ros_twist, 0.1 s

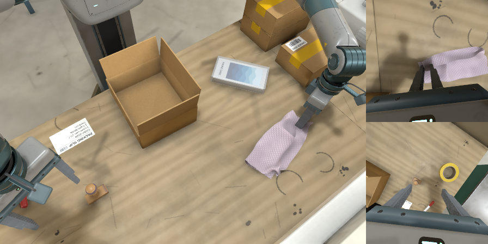R 621 -400 241, 0 1 -100, 34 -94 -1, 100. L 740 302 16, 4 -14 -99, 24 -96 14, 19. Camera 885 -257 809, -40 27 -88, 57 82 -1

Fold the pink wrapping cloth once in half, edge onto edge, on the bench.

right_twist: {linear: {x: 0.000, y: 0.000, z: 0.000}, angular: {x: 0.00, y: 0.00, z: 0.00}}
right_gripper: {position: 0.100}
left_twist: {linear: {x: 0.002, y: -0.014, z: -0.002}, angular: {x: -0.06, y: -0.01, z: 0.01}}
left_gripper: {position: 0.016}
